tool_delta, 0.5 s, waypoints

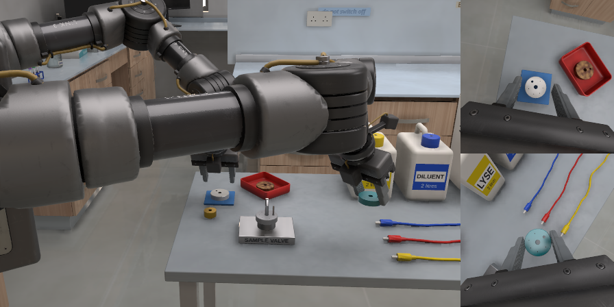R 281 410 858, 39 86 34, 66 0 -75, 46. L -29 474 1092, 6 85 52, 99 0 -12, 56. Camera 537, 0 35 94, 100 0 0

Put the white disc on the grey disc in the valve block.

R500500499500500500490 L481502534500500500504
